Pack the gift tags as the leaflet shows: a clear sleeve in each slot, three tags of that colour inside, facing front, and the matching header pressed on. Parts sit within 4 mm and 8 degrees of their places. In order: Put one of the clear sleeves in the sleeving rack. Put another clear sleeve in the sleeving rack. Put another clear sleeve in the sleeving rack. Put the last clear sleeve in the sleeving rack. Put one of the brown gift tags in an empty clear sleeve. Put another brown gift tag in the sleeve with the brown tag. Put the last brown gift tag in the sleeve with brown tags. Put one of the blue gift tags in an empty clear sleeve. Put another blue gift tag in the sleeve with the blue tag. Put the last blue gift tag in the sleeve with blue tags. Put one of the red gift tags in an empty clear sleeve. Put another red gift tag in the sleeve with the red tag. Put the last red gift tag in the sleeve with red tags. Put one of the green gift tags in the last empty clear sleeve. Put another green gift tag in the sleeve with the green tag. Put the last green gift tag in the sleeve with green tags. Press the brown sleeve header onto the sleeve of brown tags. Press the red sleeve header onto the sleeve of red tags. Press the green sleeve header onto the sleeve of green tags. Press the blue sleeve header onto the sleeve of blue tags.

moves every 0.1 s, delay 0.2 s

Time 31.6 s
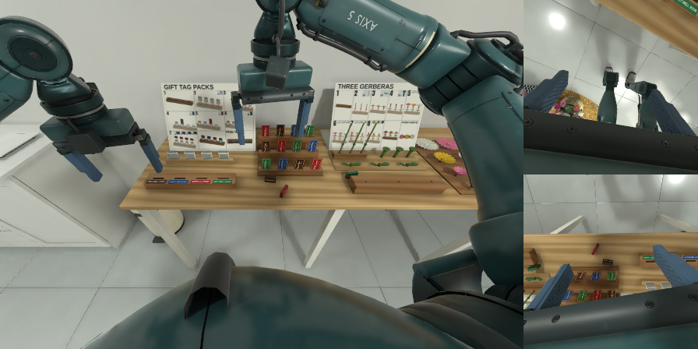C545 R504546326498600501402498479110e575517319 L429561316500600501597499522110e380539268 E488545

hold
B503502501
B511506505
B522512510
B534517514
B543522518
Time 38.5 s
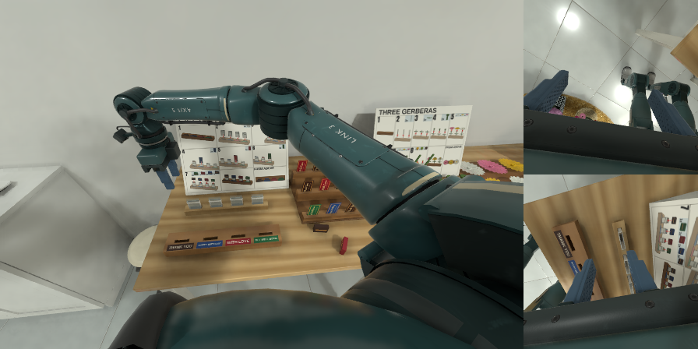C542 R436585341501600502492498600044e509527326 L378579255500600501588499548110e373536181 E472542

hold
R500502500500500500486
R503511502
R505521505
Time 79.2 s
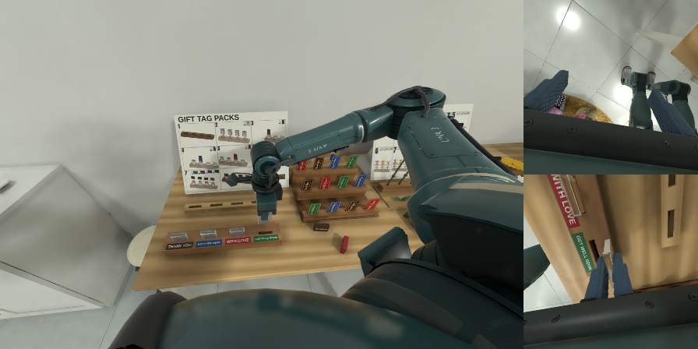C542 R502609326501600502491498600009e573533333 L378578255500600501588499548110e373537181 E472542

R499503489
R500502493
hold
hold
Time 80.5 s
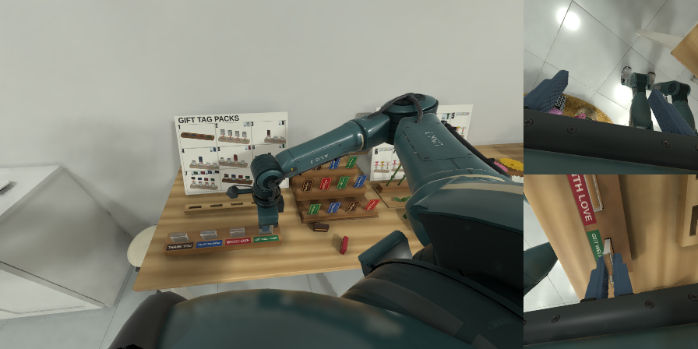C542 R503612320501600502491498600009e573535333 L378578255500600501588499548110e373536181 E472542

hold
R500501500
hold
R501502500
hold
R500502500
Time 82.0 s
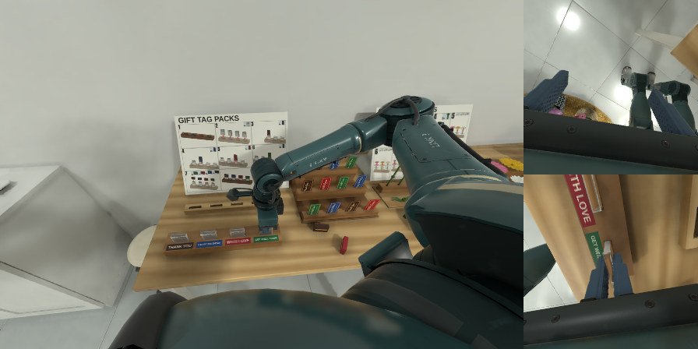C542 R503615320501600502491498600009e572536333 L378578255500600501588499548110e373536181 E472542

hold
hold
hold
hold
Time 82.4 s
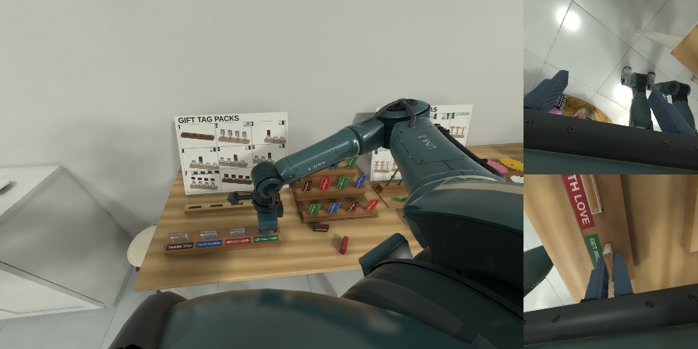C542 R502617320501600502491498600009e572538333 L378578255500600501588499548110e373536181 E472542

R501500500500500500515
R501500500500500500514
R500500500
hold
hold
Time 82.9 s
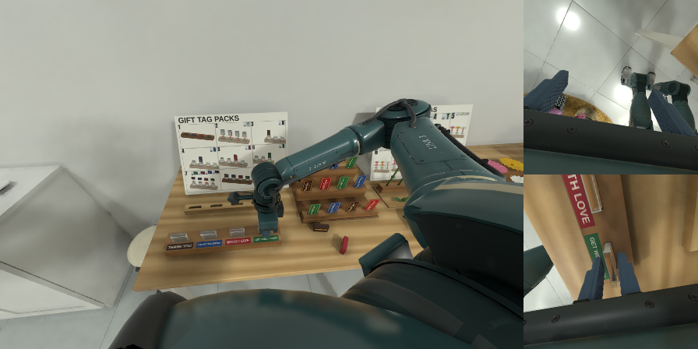C542 R503617320501600502491498600023e572538333 L378578255500600501588499548110e373536181 E472542

hold
R500492500
R500483500
R500479500
R501480501
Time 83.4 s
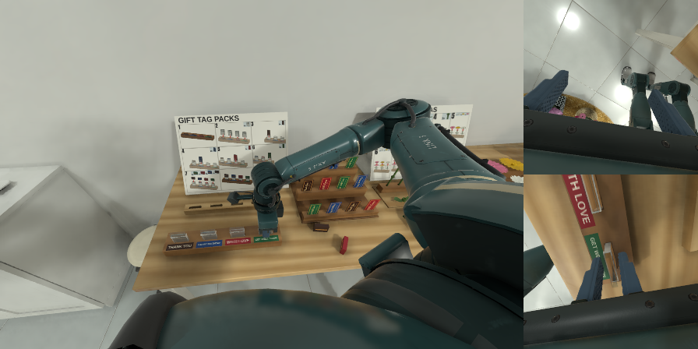C542 R503616320501600502491498600023e572537333 L378578255500600501588499548110e373536181 E472542

R507480508
R513480515e519489492
R517480518e521488490 Le500498500
R518482519
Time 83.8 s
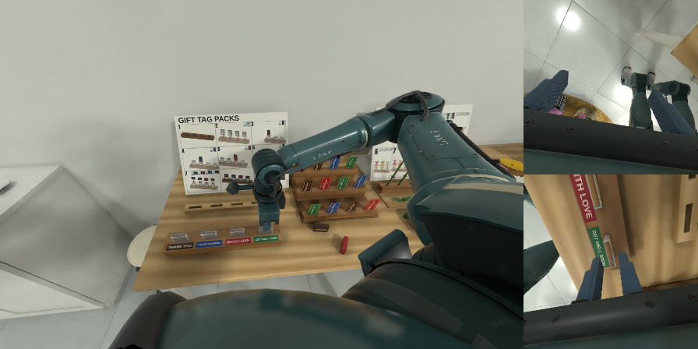C542 R504607321501600502491498600023e575533332 L378578255500600501588499548110e373536181 E472542

R523487525
R530494531
R533496535
R532497535
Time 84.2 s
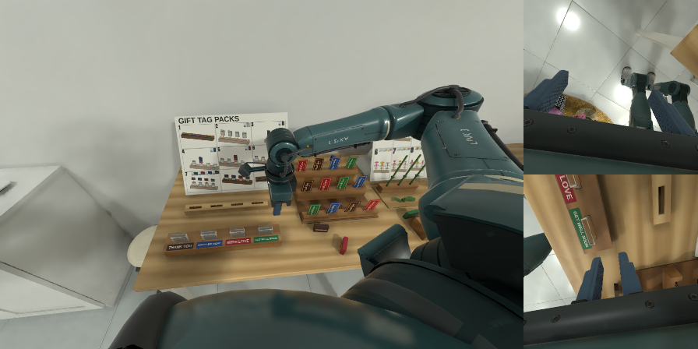C542 R512601330501600502491498600023e585530327 L378578255500600501588499548110e373536181 E472542

R531498534
R532498535
R533498534
R532497532
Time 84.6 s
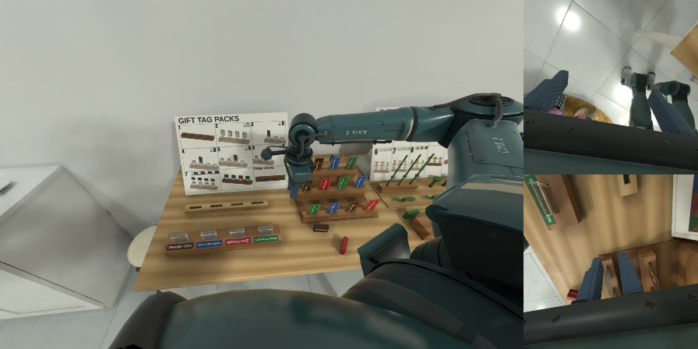C542 R525599345501600502491498600023e596532320 L378578255500600501588499548110e373536181 E472542

R523500524
R514502516
R510504511
R509504509
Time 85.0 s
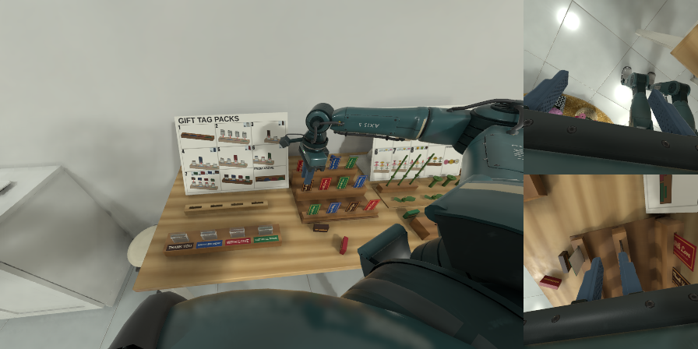C542 R538598357501600502491499600023e600533316 L378578255500600501588499548110e373536181 E472542

R506503506
hold
hold
hold
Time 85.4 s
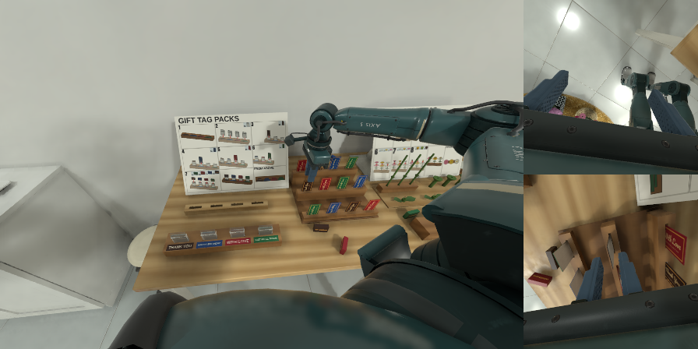C542 R542600361501600502491498600023e601534316 L378578255500600501588499548110e373536181 E472542

R501504500500500500493e499497500
R501509500
R500510501
R500510500
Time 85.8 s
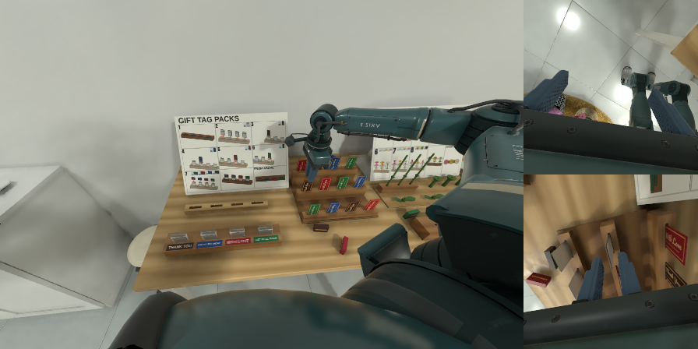C542 R542601361501600502491498600017e601533316 L378578255500600501588499548110e373536181 E472542

R500510500
R500509500
R501506501
hold
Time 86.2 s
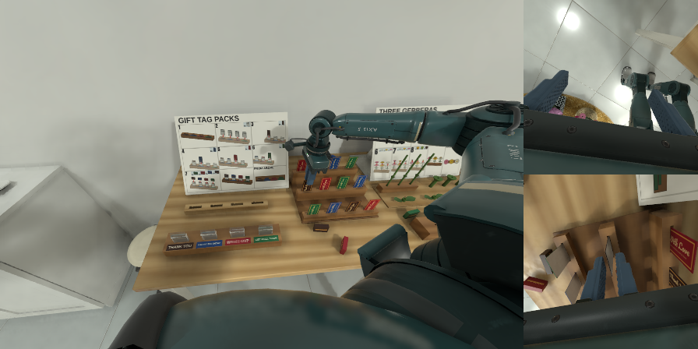C542 R542605361501600502491498600016e600533316 L378578255500600501588499548110e373536181 E472542

R500500500
hold
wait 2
R500500500500500500485
hold
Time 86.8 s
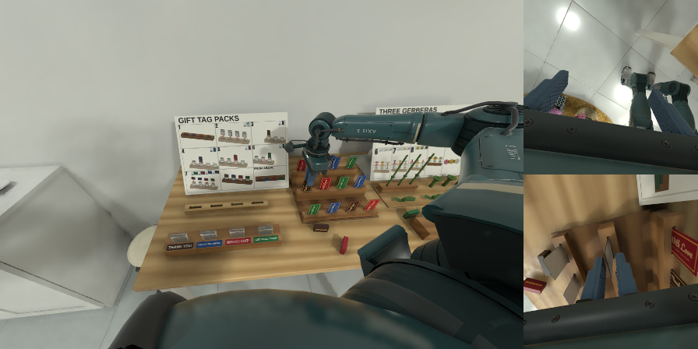C542 R542606362501600502491498600016e600534317 L378578255500600501588499548110e373536181 E472542

hold
hold
hold
hold
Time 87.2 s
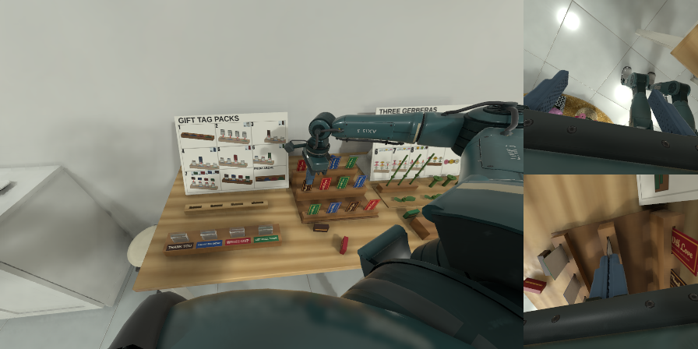C542 R542606362501600502491498600001e600534317 L378578255500600501588499548110e373536181 E472542

R500494500
R500488500
R500485500
R499485500
R494482500
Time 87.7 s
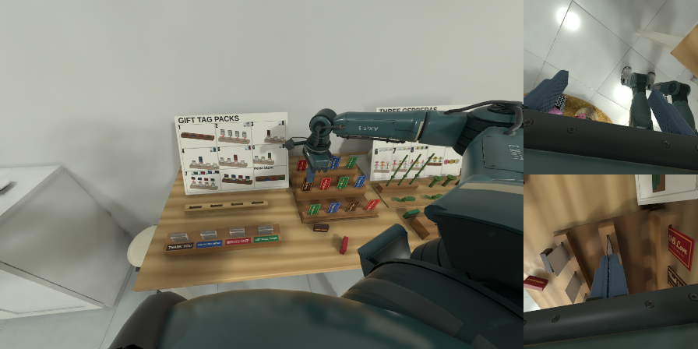C542 R542603362501600502491498600000e600533316 L378578255500600501588499548110e373536181 E472542

R489478499
R486476498
R482477497
R471487490
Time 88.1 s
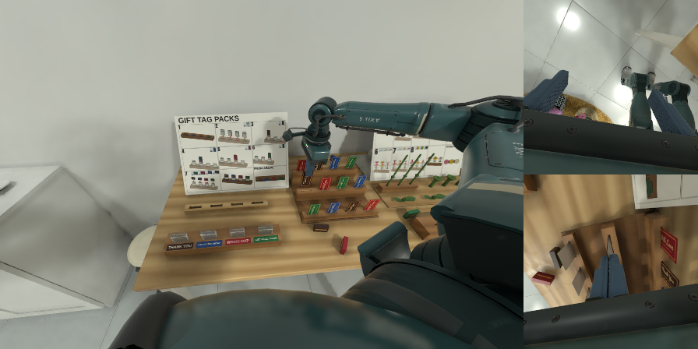C542 R540596361501600502491498600000e600532317 L378578255500600501588499548110e373536181 E472542

R458496482e477491517
R452500477
R451499476
R452500476499500500500
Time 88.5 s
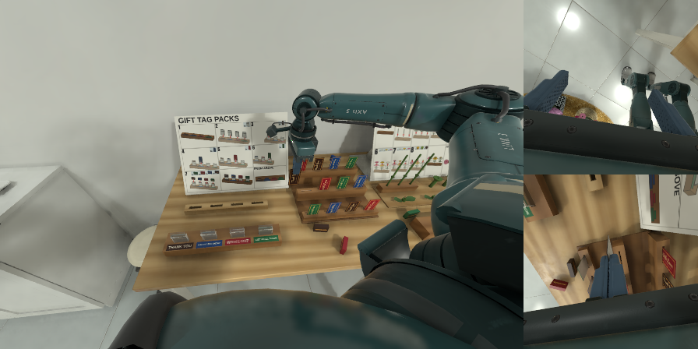C542 R525590356501600502491498600000e594529321 L378578255500600501588499548110e373536181 E472542

R453500477
R452500477e460493516
R451500477e456492515
R451501477e455495513
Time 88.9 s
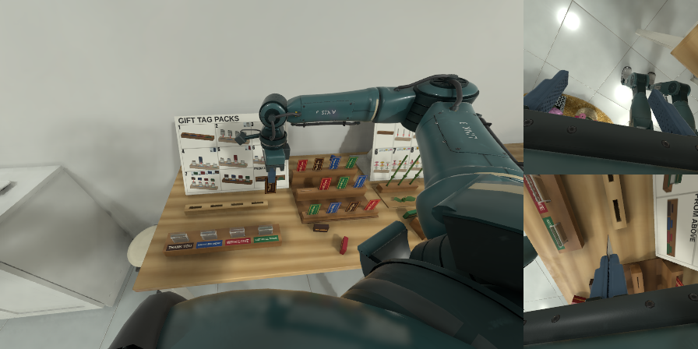C542 R505590346501600501491499600000e579527330 L378578255500600501588500548110e373536181 E472542

R452503477499500501500e455498510
R452503476
R452500476
R452500476
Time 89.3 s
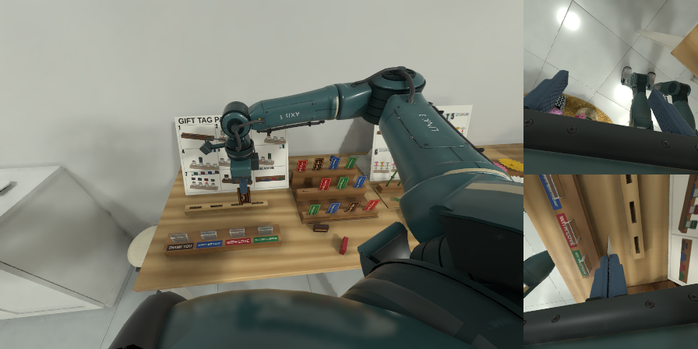C542 R484591336501600500491500600000e561525335 L378579255500600501588500548110e373536181 E472542

R452501477
R452501476499500500500
R452500475
R451499475e451499487
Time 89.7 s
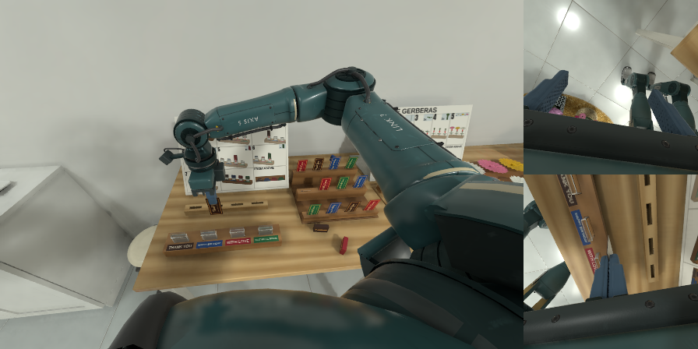C542 R464591326501600500491500600000e540525336 L378578255500600501588500548110e373536181 E472542

R454499477
R467502485
R482505492
R490506496
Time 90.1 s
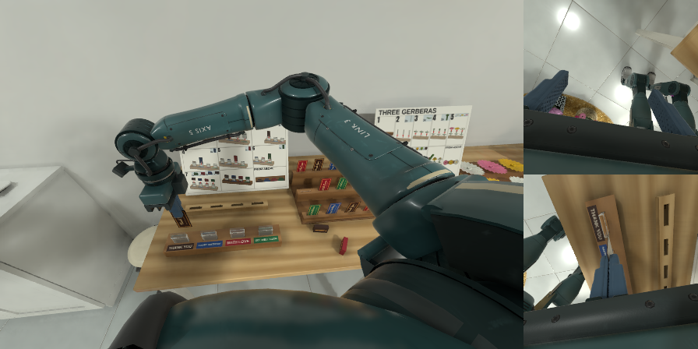C542 R446591317502600499491501600000e519526331 L378579255500600501588500548110e373536181 E472542

R492505497
R494503498
hold
hold
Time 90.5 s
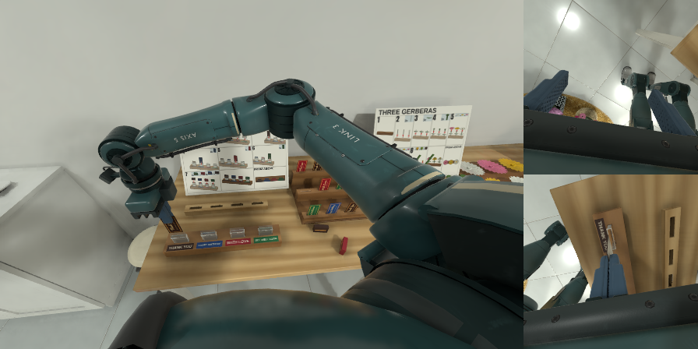C542 R439594314501600499491501600000e512528328 L378579255500600501588499548110e373536181 E472542

hold
R500500500
hold
R501502501
R501503501
R501504501
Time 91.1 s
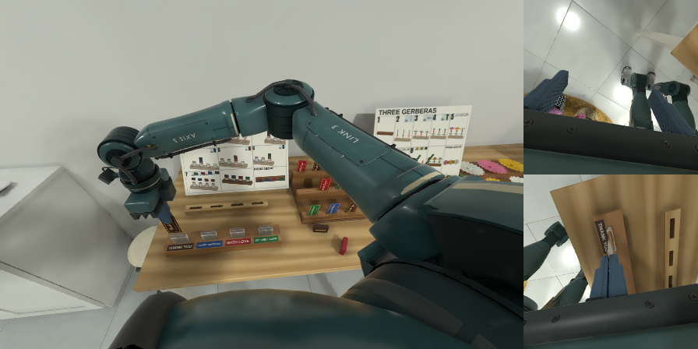C542 R439594314501600499491501600000e512528328 L378579255500600501588499548110e373536180 E472542

R500504501
hold
hold
hold
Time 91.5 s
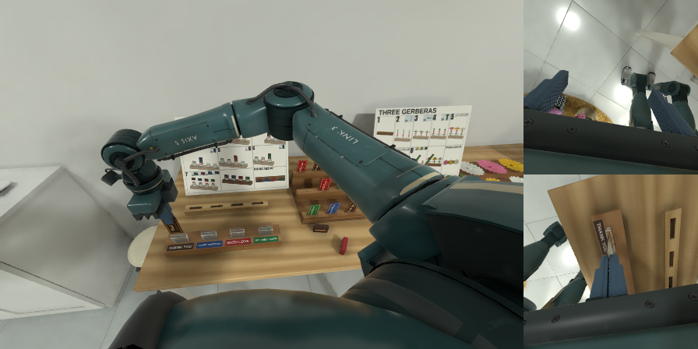C542 R440595315501600499491501600000e512528328 L378579255500600501588499548110e373536180 E472542

hold
R499501500
R499503500
R500504500
R500504500
R500504500
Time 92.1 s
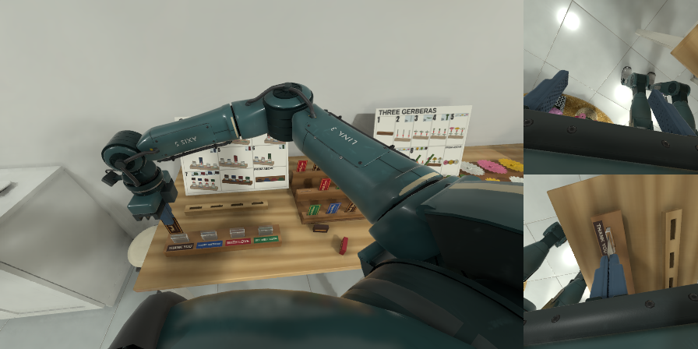C542 R439596315501600499491501600000e512529328 L378579255500600501588499548110e373536180 E472542

R500504500
R501504500
hold
hold
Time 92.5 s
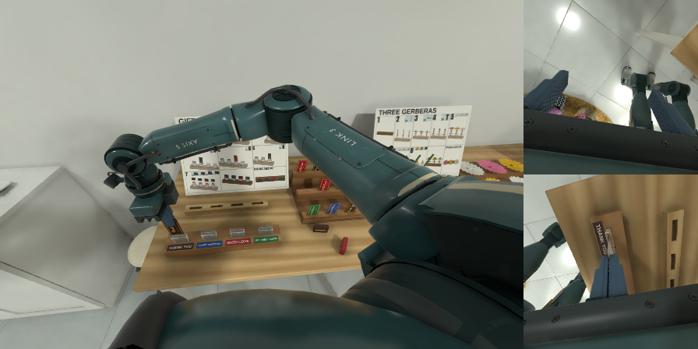C542 R439598315501600499491501600000e512530328 L378579255500600501588499548110e373536180 E472542

R500500500
hold
R500501500
R500506500
R500511500
R500514500
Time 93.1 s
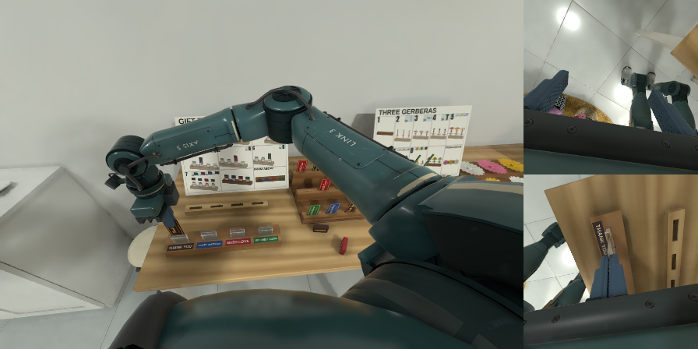C542 R439599315501600499491501600000e512530328 L378579255500600501588499548110e373536180 E472542

R500515499
R500515499
R499514500
R499514500
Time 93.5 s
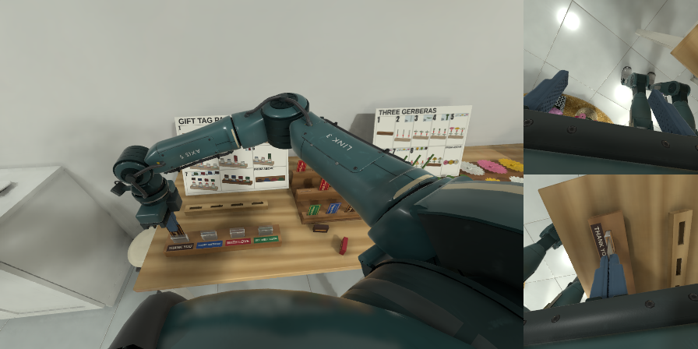C542 R440605315501600499491501600000e511533328 L378579255500600501588499548110e373536180 E472542

R500514500
R501508500
hold
R500500500
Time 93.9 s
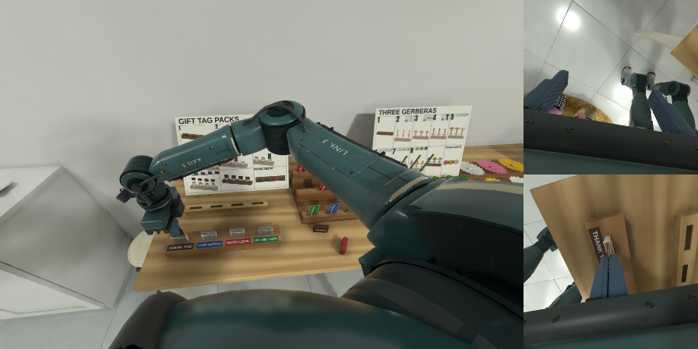C542 R439610315501600499491501600000e510536328 L378579255500600501588499548110e373536180 E472542

hold
R500500500500500500515
hold
hold
hold
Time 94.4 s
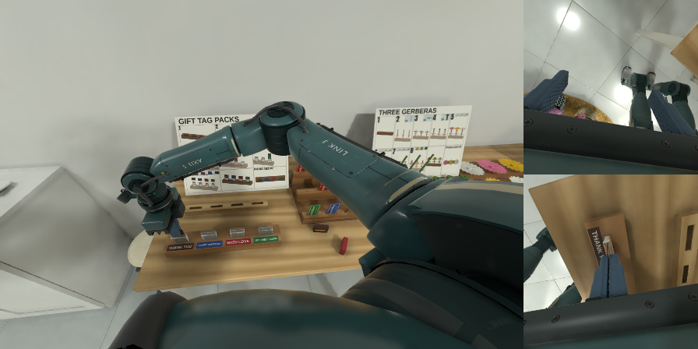C542 R439611315501600499491501600005e511537328 L378579255500600501588499548110e373536180 E472542

hold
hold
R500494500
R499487500
R499484500
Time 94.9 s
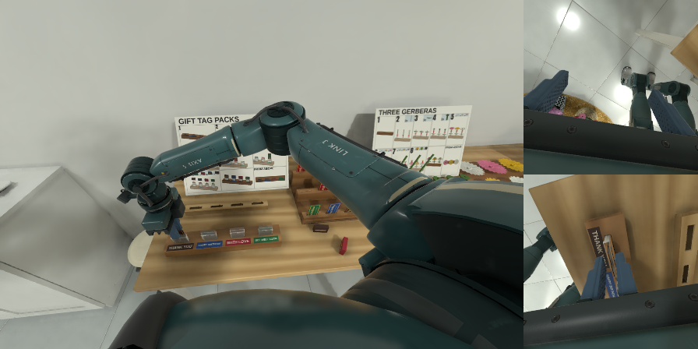C542 R439610315501600499491501600015e511537328 L378579255500600501588499548110e373536180 E472542

R500485500
R500491500
hold
hold
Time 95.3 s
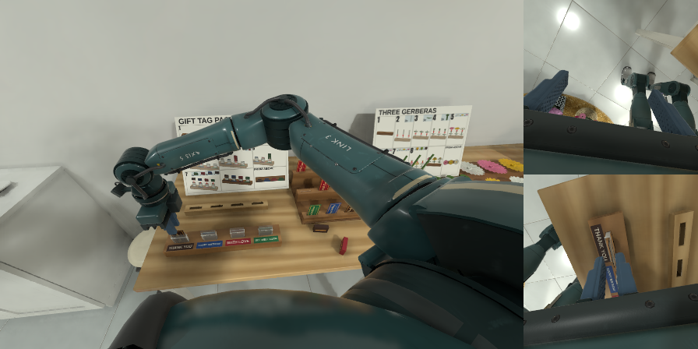C542 R439604315501600499491501600015e511534328 L378579255500600501588499548110e373536180 E472542

R514498503500500500504
R530497506
R544497509
R550499509
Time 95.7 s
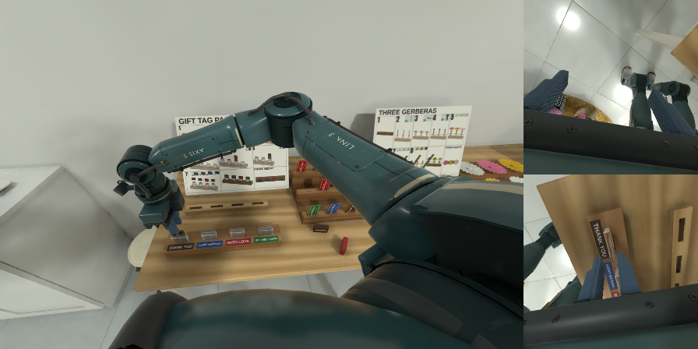C542 R443603315501600499491501600019e513533329 L378579255500600501588499548110e373536181 E472542

R554499511
R555499512e552492509
R555500512e553492505
R555501511500500499500
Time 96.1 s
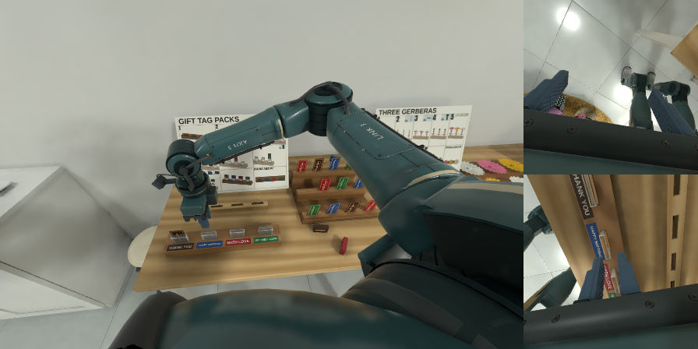C542 R464603320501600500491500600019e532530335 L378579255500600501588499548110e373536180 E472542

R555501512
R555501512
R554501512501500500500
R554501512
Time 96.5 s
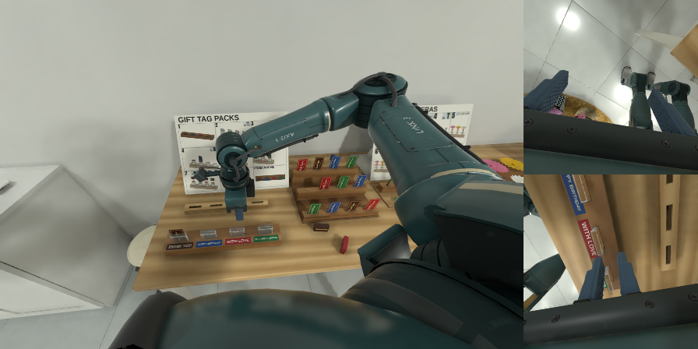C542 R487602324501600500491500600019e555527336 L378577255500600501588499548110e373536181 E472542

R555501512e554501480
R555500511
R555501511
R555502511
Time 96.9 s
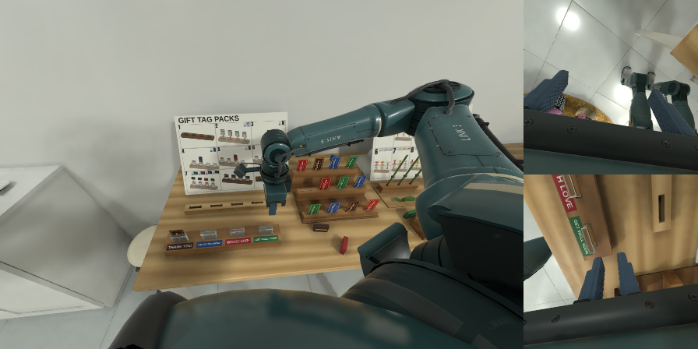C542 R510603329500600501491499600019e580529330 L378578255500600501588499548110e373536181 E472542

R555501511
R554500511
R553500510501500499500
R553500510
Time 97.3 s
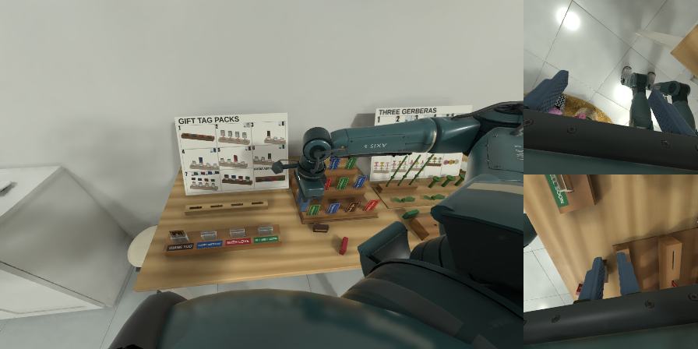C542 R533604334500600501491499600019e602533315 L378579255500600501588499548110e373536180 E472542

R554500510e527514457
R555499511e522515459
R553499513e517513463
R550500512e512509470
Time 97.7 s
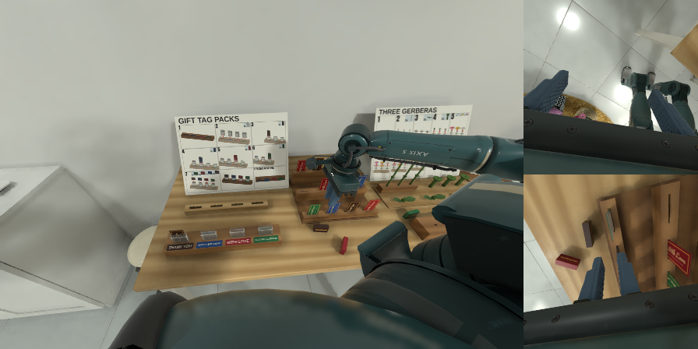C542 R553603338501600502491499600019e616538297 L378578255500600501588499548110e373536181 E472542

R536504508e507506480
R520507504
R511507503
R510508501
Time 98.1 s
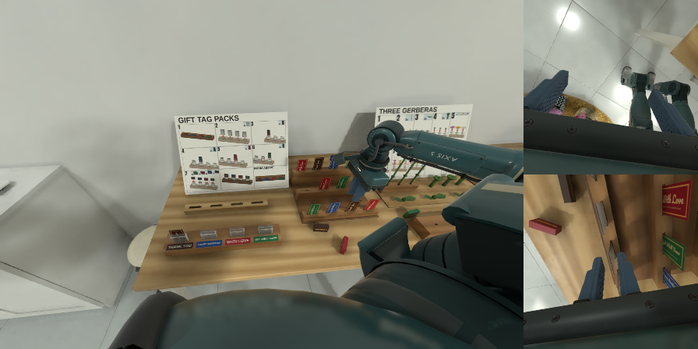C542 R574603342501600501491499600019e621542284 L378578255500600501588499548110e373536181 E472542

R507505501
hold
hold
hold
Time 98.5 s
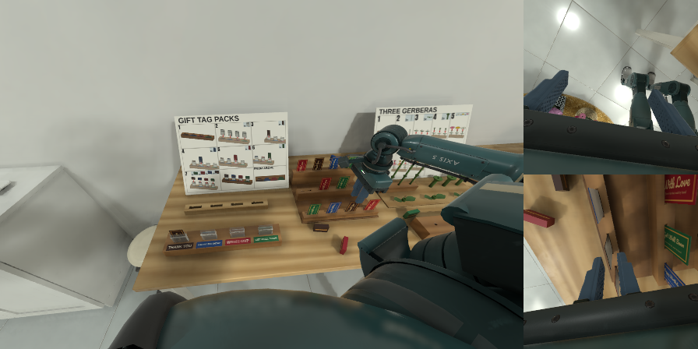C542 R578606343501600501491499600019e622542282 L378578255500600501588499548110e373536181 E472542

R500505499
R501511498
R501514498
R501513499
R501508499
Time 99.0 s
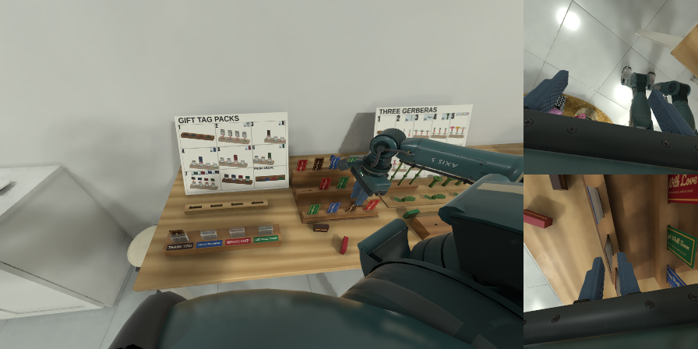C542 R578608342501600502491499600019e622542282 L378578255500600501588499548110e373536181 E472542

hold
hold
hold
R500500500500500500481
hold
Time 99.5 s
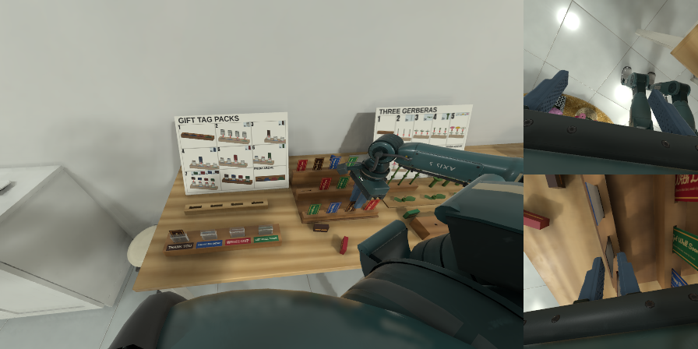C542 R578612342501600502491499600019e622542282 L378578255500600501588499548110e373536181 E472542

hold
hold
hold
hold
